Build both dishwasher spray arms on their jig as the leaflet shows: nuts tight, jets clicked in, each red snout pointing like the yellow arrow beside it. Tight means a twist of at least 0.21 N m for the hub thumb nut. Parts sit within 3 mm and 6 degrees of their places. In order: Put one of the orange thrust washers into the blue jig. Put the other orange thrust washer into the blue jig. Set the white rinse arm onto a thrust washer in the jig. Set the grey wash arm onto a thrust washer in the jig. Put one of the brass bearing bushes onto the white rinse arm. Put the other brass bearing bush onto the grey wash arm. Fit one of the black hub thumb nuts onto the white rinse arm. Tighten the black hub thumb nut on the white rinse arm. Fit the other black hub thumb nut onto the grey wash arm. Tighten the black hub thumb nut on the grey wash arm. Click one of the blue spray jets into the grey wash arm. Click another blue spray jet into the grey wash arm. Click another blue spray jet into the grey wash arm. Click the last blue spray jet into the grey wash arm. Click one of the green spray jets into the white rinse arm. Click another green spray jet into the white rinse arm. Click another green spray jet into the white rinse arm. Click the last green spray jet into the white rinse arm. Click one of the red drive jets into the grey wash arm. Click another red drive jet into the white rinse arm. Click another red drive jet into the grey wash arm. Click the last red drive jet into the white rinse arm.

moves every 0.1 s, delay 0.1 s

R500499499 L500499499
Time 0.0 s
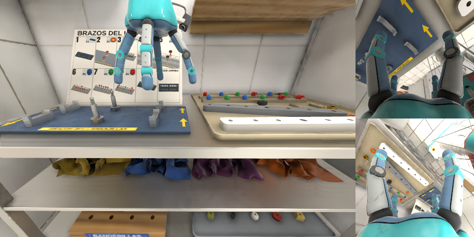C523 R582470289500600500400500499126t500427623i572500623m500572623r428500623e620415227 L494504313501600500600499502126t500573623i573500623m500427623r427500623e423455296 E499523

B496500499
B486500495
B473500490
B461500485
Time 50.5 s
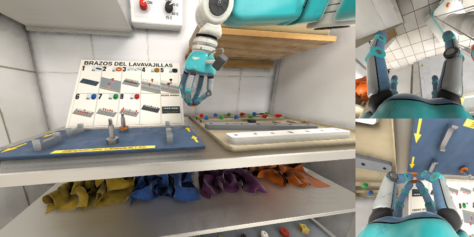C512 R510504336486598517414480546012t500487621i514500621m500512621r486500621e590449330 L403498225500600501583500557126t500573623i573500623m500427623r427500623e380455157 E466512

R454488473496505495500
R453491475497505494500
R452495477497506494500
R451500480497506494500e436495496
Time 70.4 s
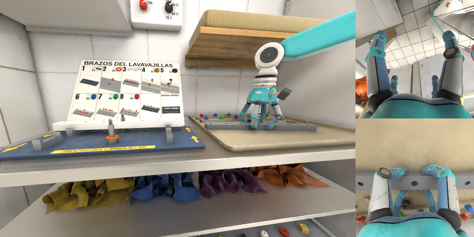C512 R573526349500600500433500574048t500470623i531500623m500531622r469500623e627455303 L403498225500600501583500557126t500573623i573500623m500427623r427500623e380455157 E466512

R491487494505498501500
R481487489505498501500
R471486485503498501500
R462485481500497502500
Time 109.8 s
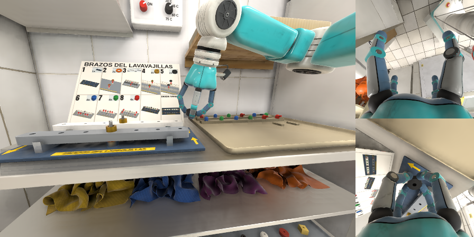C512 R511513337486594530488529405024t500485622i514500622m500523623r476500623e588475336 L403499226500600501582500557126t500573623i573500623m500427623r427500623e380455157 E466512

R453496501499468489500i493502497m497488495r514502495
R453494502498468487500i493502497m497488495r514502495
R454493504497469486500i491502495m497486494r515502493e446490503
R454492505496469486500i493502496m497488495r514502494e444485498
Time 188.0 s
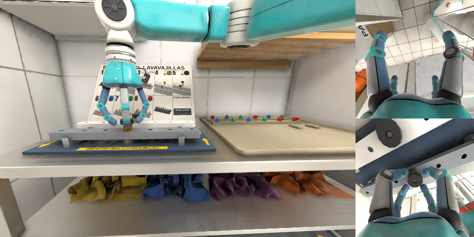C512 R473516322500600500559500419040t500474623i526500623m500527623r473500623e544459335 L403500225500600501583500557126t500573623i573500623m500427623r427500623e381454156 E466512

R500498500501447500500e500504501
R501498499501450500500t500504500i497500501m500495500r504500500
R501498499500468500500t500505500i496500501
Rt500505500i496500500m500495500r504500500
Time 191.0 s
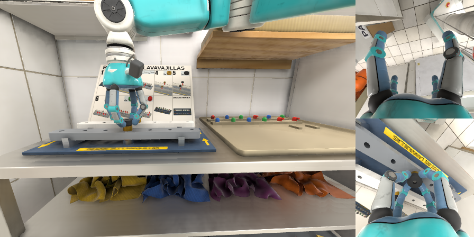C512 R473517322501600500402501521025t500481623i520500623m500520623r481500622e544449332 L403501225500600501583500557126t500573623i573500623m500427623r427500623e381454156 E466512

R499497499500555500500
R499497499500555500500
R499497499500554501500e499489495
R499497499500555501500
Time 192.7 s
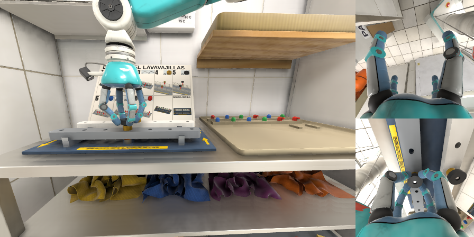C512 R473516322500600500576500565027t500480624i519500623m500521624r479500623e541436325 L403500225500600501583500557126t500573623i573500623m500427623r427500623e381454156 E466512

Rt500497499i503500499m500503499r497500499
Rt500494500i507500500m500506499r494500500
Rt500494500r494500500
Rr497500500
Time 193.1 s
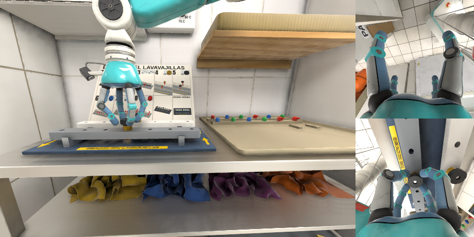C512 R473516322500600500577500564039t500474623i525500623m500527623r473500623e541436324 L403500225500600501583500557126t500573623i573500623m500427623r427500623e381454156 E466512

Rm500501500r499500500
hold
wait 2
R501491499
R501484499
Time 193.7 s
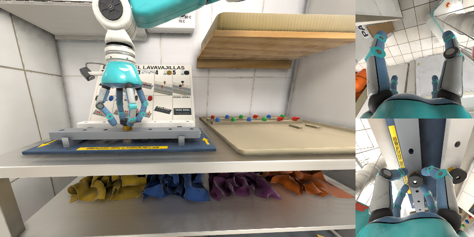C512 R473515322501600500577500564042t500472623i527500623m500528623r472500623e541436324 L403500225500600501583500557126t500573623i573500623m500427623r427500623e381454156 E466512

R501480500501497501500
R502478502501492501500t500503500i497500500m500497500r503500500
R505479507503483500500t500504499i493500498m500494499r505500499
R508482512505474500500t500503500i497500500m500497500r502500500
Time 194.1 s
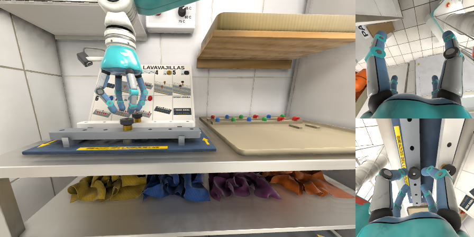C512 R474508323499600501571499571039t500474623i526500623m500526623r474500623e543434324 L403500225500600501583500557126t500573623i573500623m500427623r427500623e381454156 E466512

R511487514506469500500t500504499i493500498m500494498r506500498
R512492516506468499500t500510497i486500495m500486495r514500495e515499504
R511495516507467499500t500499501i502500501m500501501r500500501e514499503
R511496515508466498500i506500502m500505502
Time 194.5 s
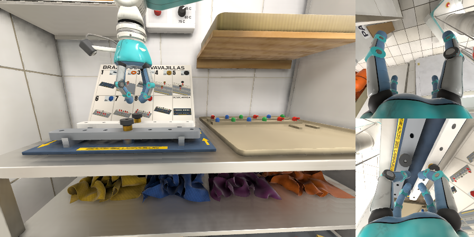C512 R478504330497600509532492595022t500481621i516500620m500517620r483500620e549434325 L403500225500600501582500557126t500573623i573500623m500427623r427500623e381454156 E466512

R511497515508467497500
R511497516507467496500t500498500
R511497516507467495500
R511498515508467495500r499500500
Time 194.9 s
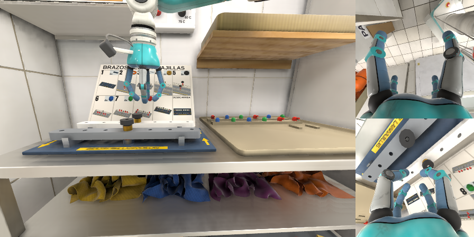C512 R483503338495598519475480595034t500476623i524500623m500524623r477500623e557436328 L403500225500600501583500556126t500573623i573500623m500427623r427500623e381454156 E466512

R511498515509467494500e512500501
R511500515509467493500
R510503515509468493500
R510506515508469493500
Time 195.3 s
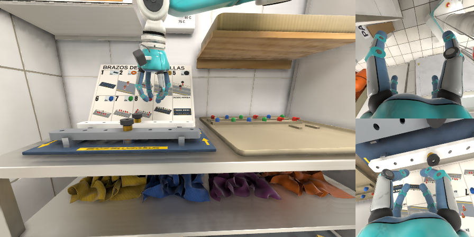C512 R487504345492596528431474568035t500476623i524500623m500524623r476500623e563437329 L403501225500600501583500557126t500573623i573500623m500427623r427500623e381454156 E466512

R508508512507476493500
R506508507505484495500
R503505503502491497500
R502500501501497499500
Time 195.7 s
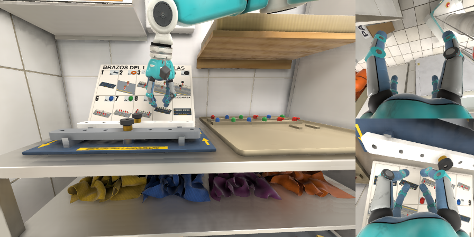C512 R490508349491594532414476545035t500476623i524500623m500524623r476500623e566440330 L403501225500600501583500557126t500573623i573500623m500427623r427500623e381454156 E466512

hold
R500498499
hold
hold
B500500495
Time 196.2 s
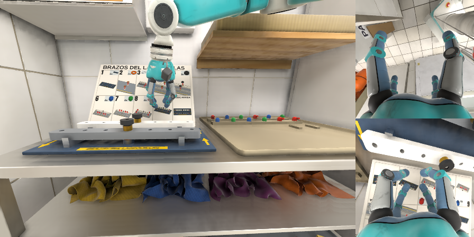C512 R490508349491594533414476544035t500476623i524500623m500524623r476500623e566440330 L403500225500600501583500557126t500573623i573500623m500427623r427500623e381454156 E466512

B500500482
R501498499 B500500463
R502498499 L501498500 B500499448
R502499501 B500497442
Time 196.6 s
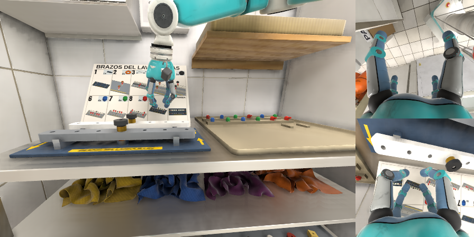C512 R490507349491594533414476545035t500476623i524500623m500524623r476500623e568440329 L403500225500600501583500556126t500573623i573500623m500427623r427500623e379454159 E466512

L500499501 B500496442
B500494451
B500492465
B500491484
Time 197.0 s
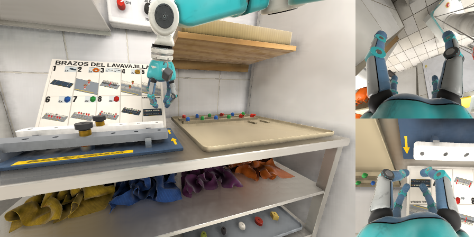C512 R490507349491594533414476545035t500476623i524500623m500524623r476500623e567440330 L403500226500600501582500557126t500573623i573500623m500427623r427500623e380454158 E466512

R498499499 L500499499
R499498498
hold
hold
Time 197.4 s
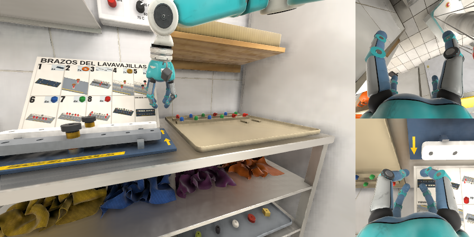C512 R490508349491594533414476545035t500476623i524500623m500524623r476500623e566440331 L403501225500600501582500557126t500573623i573500623m500427623r427500623e381454156 E466512

hold
L500498499
hold
hold
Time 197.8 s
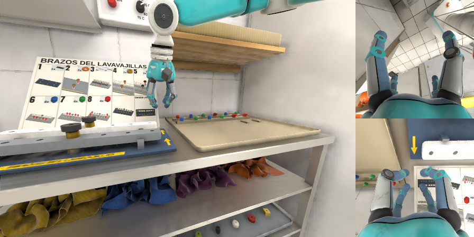C512 R490508349491594533414476545035t500476623i524500623m500524623r476500623e566440330 L403501225500600501583500556126t500573623i573500623m500427623r427500623e381454156 E466512

hold
Re501504502 B500500500
Re503513506
R500500501e504520509
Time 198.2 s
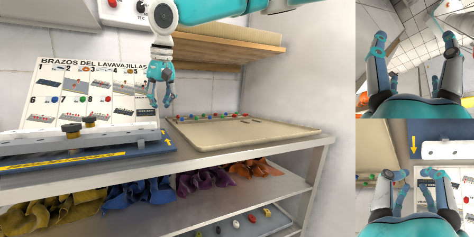C512 R490507349491594533414476545035t500476623i524500623m500524623r476500623e566442332 L403500225500600501582500557126t500573623i573500623m500427623r427500623e381454156 E466512

R502499499e503521509 L501498499
Re502523509
Re502525509
Re502525508 L500499501
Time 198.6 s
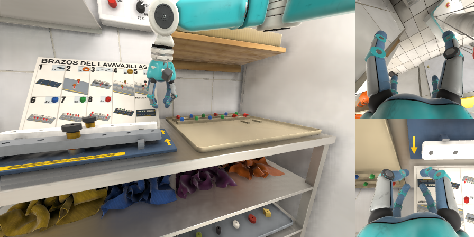C512 R490508349491594533414476545035t500476623i524500623m500524623r476500623e568452336 L403501225500600501582500557126t500573623i573500623m500427623r427500623e381454156 E466512

Re500521506
Re499516504
hold
R501498500
